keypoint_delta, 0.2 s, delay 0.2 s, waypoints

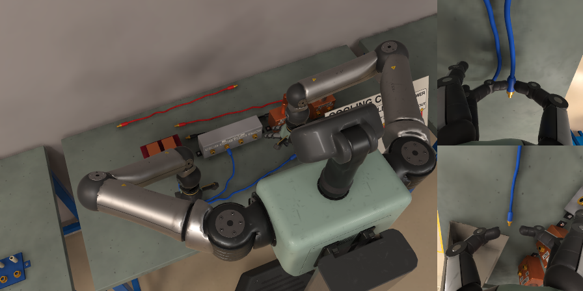R 222 1280 806, 4 100 4, -73 0 69, 30, tips 0 -25 129, 23 103 129, 0 22 130, -23 103 129. L -143 1336 602, -3 100 -1, 23 0 -97, 8, tips 0 15 129, 23 -78 145, 0 -11 131, -23 -83 143. Base. Camera 1372, -3 84 54, 100 4 0

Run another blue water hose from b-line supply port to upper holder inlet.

R500500500504500497497500503t500500500i500499500m500500500r500499500 L482503490499500509502500492t500493496i500500500m500512493r500503502 B500500500
